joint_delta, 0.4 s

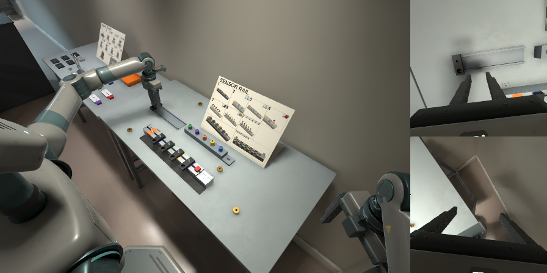R joints 105 70 -82 100 -81 111 -108, 525 -498 244, 0 0 -100, -65 -76 0, 128. L joints 85 59 -79 76 87 -96 18, 651 518 87, -1 -1 -100, 0 -100 1, 44. Torso joints 654. Base. Camera 174 -387 814, 48 51 -71, 71 -70 -1

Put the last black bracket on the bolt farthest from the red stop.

R500501500501501500500500 L496447503298468523348500 B500500500
